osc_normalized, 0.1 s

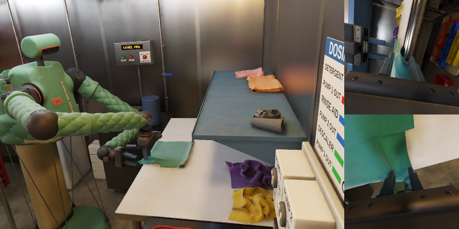R 734 -127 936, -3 0 -100, 2 -100 0, 32. L 660 -132 902, 99 -16 -6, -6 1 -100, 35. Base. Camera 1308 -1341 1646, -30 89 -34, 95 30 -8

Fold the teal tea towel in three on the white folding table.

[0.024, 0.031, 0.037, 0.004, -0.009, 0.000, 0.11, -0.025, 0.006, -0.007, 0.000, 0.000, 0.000, 0.29, 0.000, 0.000, 0.000]
